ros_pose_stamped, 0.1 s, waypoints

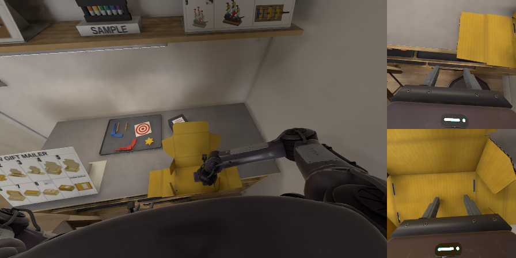R 326 -95 825, 26 -1 -97, -1 -100 0, 60. L 228 230 802, 57 -1 -82, -1 -100 0, 60. Base. Head -9 54. Camera 126 -10 1587, 57 -9 -81, -15 -99 0
right_pose: {position: {x: 0.3264, y: -0.0948, z: 0.8249}, orientation: {x: 0.991, y: -0.004, z: 0.130, w: 0.002}}
right_gripper: {position: 0.0597}
left_pose: {position: {x: 0.2282, y: 0.2298, z: 0.8015}, orientation: {x: 0.954, y: -0.004, z: 0.300, w: 0.002}}
left_gripper: {position: 0.0598}
base: {forward: 0.0000, left: 0.0000, turn_left: 0.000}
head: {pan: -0.150, tilt: 0.950}

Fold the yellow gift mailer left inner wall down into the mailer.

right_pose: {position: {x: 0.3271, y: -0.0938, z: 0.8238}, orientation: {x: 0.991, y: -0.004, z: 0.131, w: 0.002}}
left_pose: {position: {x: 0.2269, y: 0.2299, z: 0.7982}, orientation: {x: 0.955, y: -0.003, z: 0.298, w: 0.001}}
head: {pan: -0.155, tilt: 0.946}
